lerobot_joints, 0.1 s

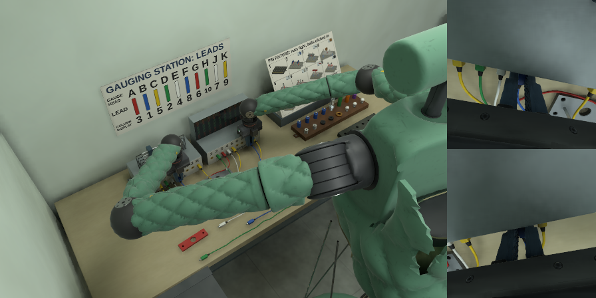R joints 70 4 -100 73 -107 74 -122, 759 208 45, 0 0 -100, 27 -96 0, 11. L joints 36 71 -61 98 -110 70 -138, 653 574 49, 0 0 -100, 27 -96 0, 11. Torso joints 931. Base. Camera -453 634 1332, 68 -17 -72, -29 -96 -5
{"right_j1.pos": 69.9, "right_j2.pos": 4.1, "right_j3.pos": -99.7, "right_j4.pos": 73.3, "right_j5.pos": -106.8, "right_j6.pos": 73.7, "right_j7.pos": -122.4, "right_grip.pos": 10, "left_j1.pos": 36.4, "left_j2.pos": 70.9, "left_j3.pos": -60.8, "left_j4.pos": 98.2, "left_j5.pos": -110.0, "left_j6.pos": 70.1, "left_j7.pos": -137.8, "left_grip.pos": 10, "t1.pos": 930.6, "forward.pos": 0.0, "left.pos": 0.0, "turn_left.pos": 0.0}

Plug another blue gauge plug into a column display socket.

{"right_j1.pos": 69.9, "right_j2.pos": 3.8, "right_j3.pos": -99.6, "right_j4.pos": 72.1, "right_j5.pos": -106.6, "right_j6.pos": 73.6, "right_j7.pos": -123.1, "right_grip.pos": 0, "left_j1.pos": 36.9, "left_j2.pos": 70.3, "left_j3.pos": -60.7, "left_j4.pos": 97.3, "left_j5.pos": -110.0, "left_j6.pos": 70.5, "left_j7.pos": -138.3, "left_grip.pos": 0, "t1.pos": 930.5, "forward.pos": 0.0, "left.pos": 0.0, "turn_left.pos": 0.0}
